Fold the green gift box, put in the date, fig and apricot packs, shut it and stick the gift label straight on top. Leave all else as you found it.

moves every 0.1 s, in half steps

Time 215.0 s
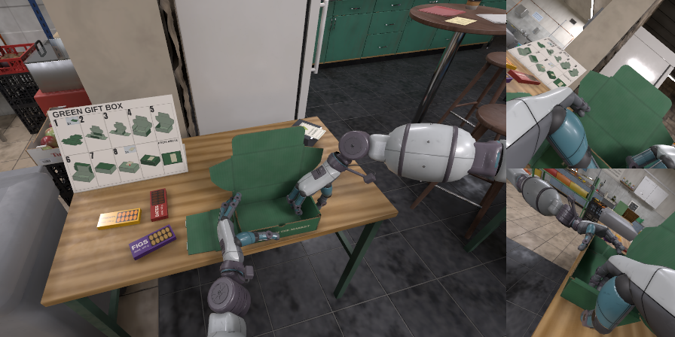C543 R543668388500600500402500481045t521529653i530595654m506593654e658585337 L496661376561512578574527438119t522540639i530372654m506372655e484662205

Ri500495501m500499501 Lt491496502m489492494
R498506501i500493500m500498501 Lt492495502m491492495
Ri500494499m500498500 Lt498497501m494495499
Ri500495500m500498500 Lt499499500m500502504
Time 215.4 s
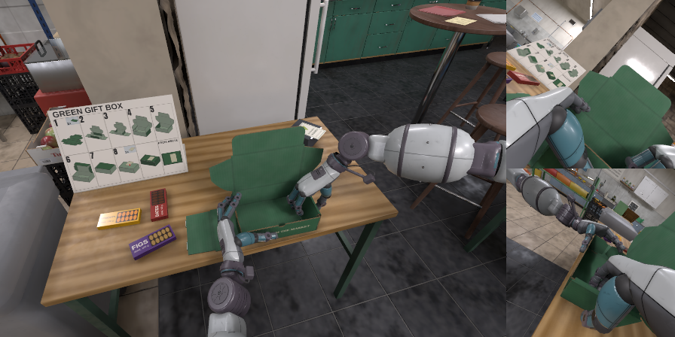C543 R542669388500600500402500481041t521529653i530589655m505591655e657585337 L496660376561513578573528438119t515535641i530372654m501361650e484662205

Ri500496500 Lt502502499m504508506
Rm500498500 Lt504505498m507508506
Rm500498499 Lm506510505
Rm500497499 Lt498503497m503512504
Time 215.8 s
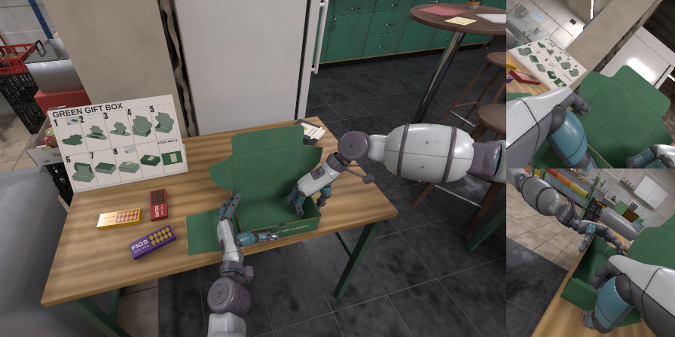C543 R542669388501600500402501481039t521529653i530587655m505589654e657585337 L496661376561513578574527438119t519538640i530372654m511371657e484662205

Lt494501498m498512501
R502502499i499498499 Lt493499499m492503498
Lt495496502m489493495
Lm489492494
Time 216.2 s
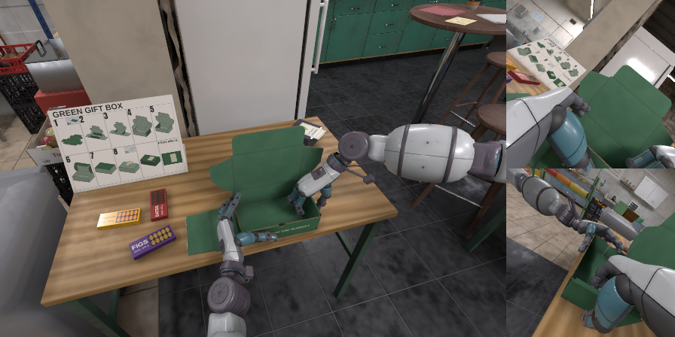C543 R542669387500600500402501481038t521529653i529586654m505588654e657585337 L496661376561512578573527438119t511537639i530372654m505371654e484662205

Rm501499500 Lt501497502m489491494
Lt507498503m491492496
Ri501499500m500498500 Lt515500502m495496500
Lt514502500m501506505
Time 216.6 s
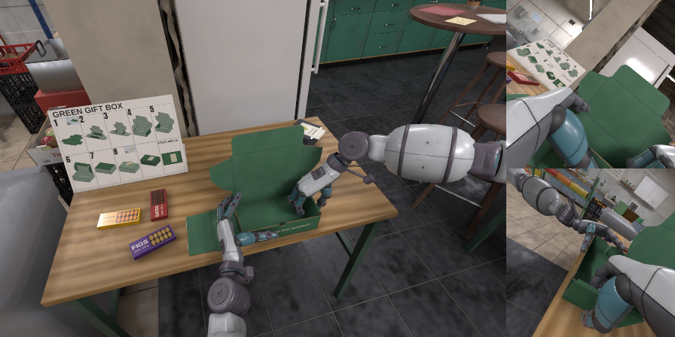C543 R542669387500600500402501481037t521529653i530586654m506587654e657585337 L496661376561513578573528438119t522535642i530372654m501361650e484662205

Lt516505497m505508506
Ri500501500m500499500 Lt504504498m507508506
Lt496502499m505510505
Lt491500499m501512503
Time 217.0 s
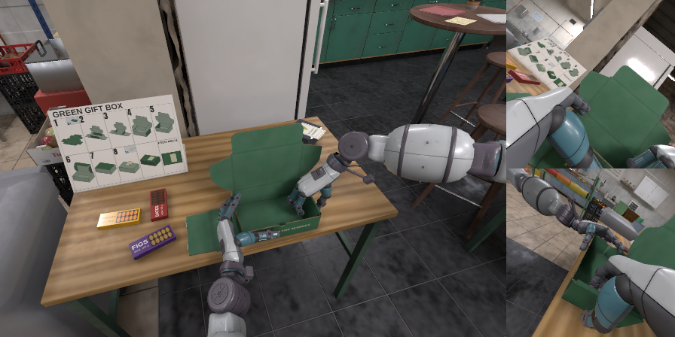C543 R542669388501600500402501481037t521529653i530586654m506587655e657585337 L496661376561513578574527438119t527537641i530372654m511372657e484662205

Lt494501499m496511500
Lt496501499m491501497
Lt492500499m489492494
Lt489499499m489492494
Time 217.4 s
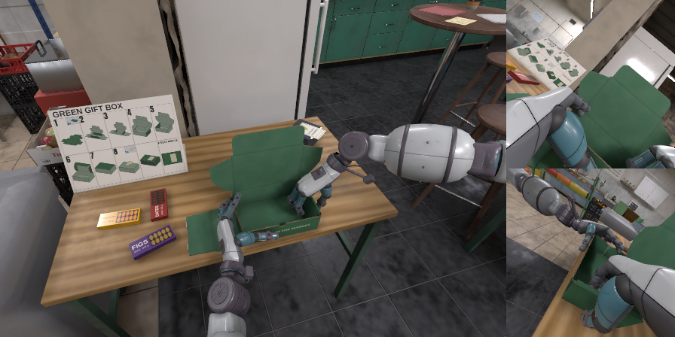C543 R542669387501600500402501481037t521529653i530587654m506587655e657585337 L496661376561512578573527438119t518538640i530372654m505371653e484662205

Lt492499499m489489494
Lt497500500m492492498
Lt501500500m497499503
Lt502501499m503508506
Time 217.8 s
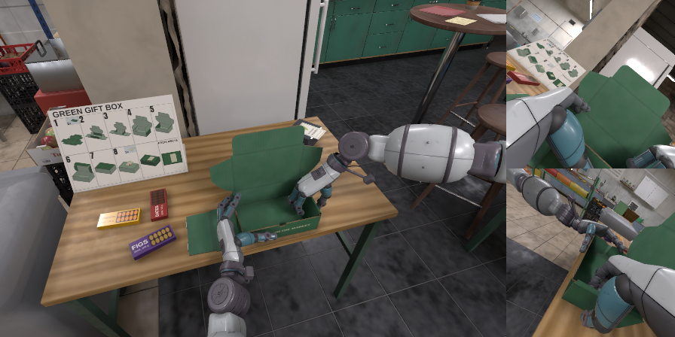C543 R542669387500600500402501481037t521529653i530587654m506587655e657585337 L496661376561513578573528438119t514536640i530372654m502361651e484662205

Lt500502498m507508506
Lt503502499m507510505
Lt506503499m504514504
hold
